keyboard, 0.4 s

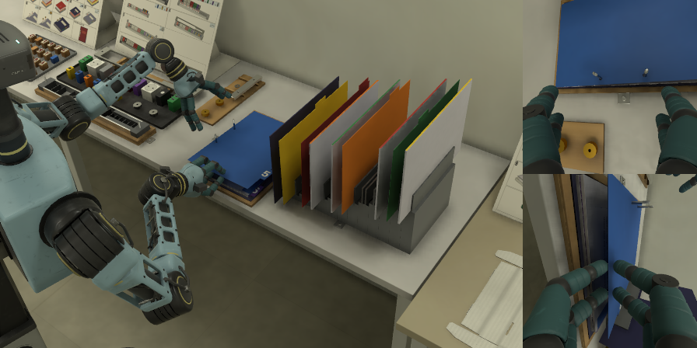R -200 1168 1301, 57 42 71, 24 -91 34, 5, tips 19 -9 130, 19 12 131, -19 11 131, -19 -10 130. L -221 1116 1511, 53 84 -15, -60 24 -76, 112, tips 19 66 131, 19 -66 131, -19 -66 131, -19 66 131. Base. Camera 1211, -5 67 74, 100 7 0

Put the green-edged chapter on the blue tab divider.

R> d39 r24 s50 k7 q4 l14 z3 thumb 0 -2 0
